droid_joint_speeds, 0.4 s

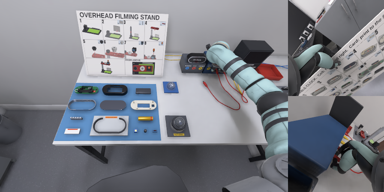R joints 44 59 -26 70 63 -113 153, 555 -563 830, 24 -6 -97, -24 -97 0, 0, tips 13 30 90, 15 47 92, 5 38 52. L joints -66 16 47 106 55 -47 56, -127 631 768, 0 -1 -100, 0 -100 1, 0, tips 13 -38 103, 17 -48 105, 4 -48 105. Torso joints 209. Base. Head -14 46. Camera 153 -20 1320, 55 -17 -82, -24 -97 4

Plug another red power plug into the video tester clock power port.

[-0.20, 0.10, 0.07, 0.33, 0.19, -0.22, 0.20, 1.00, 0.000, 0.000, 0.000, 0.000, 0.000, 0.000, 0.000, 0.000, 0.000, 0.00, 0.00, 0.00, 0.00, -0.01, 0.00, 0.00, 1.00, 0.000, 0.000, 0.000, 0.000, 0.000, 0.000, 0.000, 0.000, 0.000, 0.002, 0.000, 0.000, 0.000, 0.00, 0.00]
